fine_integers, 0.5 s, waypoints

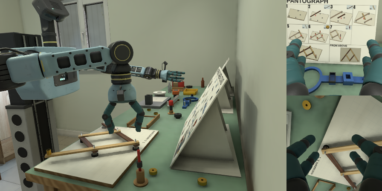R 504 -322 111, -1 0 -100, -96 -28 1, 64, tips 19 -41 131, 19 39 131, -19 39 131, -19 -39 131. L 646 463 165, 98 -14 -13, -14 -99 0, 112, tips 19 66 131, 19 -66 131, -19 -66 131, -19 66 131. Base. Camera 701 -894 326, -22 95 -20, 98 21 -5
50430,-32244,11097,25066,-18852,-94,6396,1870,-4124,13101,1857,3893,13136,-1857,3904,13137,-1857,-3859,13129,64567,46334,16514,22837,-1570,20130,11170,1857,6609,13104,1857,-6612,13102,-1857,-6611,13103,-1857,6614,13101,0,0,0

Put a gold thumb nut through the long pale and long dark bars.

52493,-33185,11557,28813,-12428,-36,5911,1869,-3790,13076,1857,3703,13068,-1857,3717,13069,-1857,-3687,13089,64552,46342,16516,22831,-1567,20128,11170,1856,6611,13104,1857,-6611,13102,-1857,-6610,13103,-1857,6615,13100,0,0,0
